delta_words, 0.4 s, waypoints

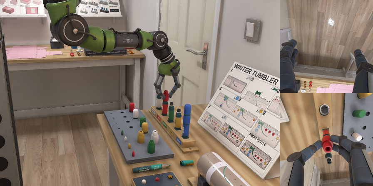R 119 407 1153, -5 100 0, -96 -5 -29, 16, tips 0 -17 145, 12 17 146, -12 16 146. L -472 280 1875, 0 100 0, -93 0 -36, 126, tips 0 75 145, 12 -74 147, -12 -74 147. Base. Camera 519, 1 33 94, 100 -2 0

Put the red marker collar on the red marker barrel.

R left 1 down 7 close 15t500508497i500493498m500493498 L right 0 tipaway 0 B500500500
